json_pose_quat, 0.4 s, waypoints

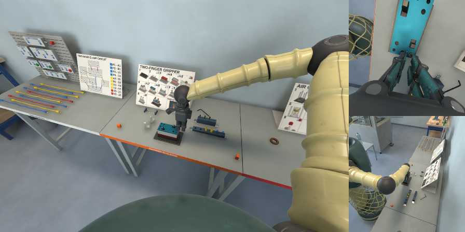R 636 -105 99, 1 0 -100, 92 -39 1, 15. Base. Head -6 45. Camera 131 -10 704, 70 -7 -71, -11 -99 0
{"arm": {"position": [0.636, -0.105, 0.099], "rotation": [0.005, 0.835, 0.550, 0.003], "gripper": 0.015}, "base": [0.000, 0.000, 0.000], "head": [-0.106, 0.790]}

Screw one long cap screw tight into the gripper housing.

{"arm": {"position": [0.645, -0.102, 0.098], "rotation": [0.002, 0.736, 0.677, -0.001], "gripper": 0.019}}
